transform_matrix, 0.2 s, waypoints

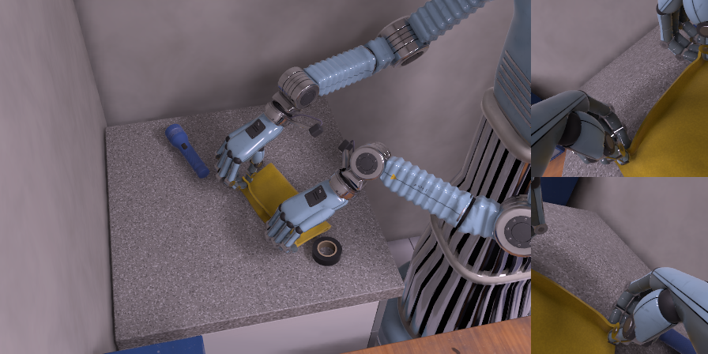R 634 -96 899, -8 -2 -100, 95 31 -8, 2, tips 17 81 125, 24 99 126, 6 101 126, -11 97 123, -28 100 107. L 561 77 898, -9 -1 -100, -99 -10 9, 0, tips 16 -85 124, 25 -102 127, 7 -102 126, -11 -100 123, -28 -102 106. Camera 773 811 1935, -13 -65 -75, -98 20 0
right matrix: -0.306 0.949 -0.079 0.634 0.952 0.305 -0.022 -0.096 0.003 -0.082 -0.997 0.899; gripper: 0.002; thumb: 0.017 0.081 0.125; index: 0.024 0.099 0.126; middle: 0.006 0.101 0.126; ring: -0.011 0.097 0.123; little: -0.028 0.100 0.107
left matrix: 0.103 -0.991 -0.091 0.561 -0.995 -0.103 -0.008 0.077 -0.001 0.091 -0.996 0.898; gripper: 0.000; thumb: 0.016 -0.085 0.124; index: 0.025 -0.102 0.127; middle: 0.007 -0.102 0.126; ring: -0.011 -0.100 0.123; little: -0.028 -0.102 0.106

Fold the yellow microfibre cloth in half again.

right matrix: -0.306 0.949 -0.076 0.634 0.952 0.305 -0.022 -0.095 0.002 -0.079 -0.997 0.896; middle: 0.007 0.101 0.126
left matrix: 0.103 -0.991 -0.087 0.562 -0.995 -0.103 -0.009 0.077 0.000 0.088 -0.996 0.895; thumb: 0.016 -0.086 0.124; index: 0.025 -0.101 0.126
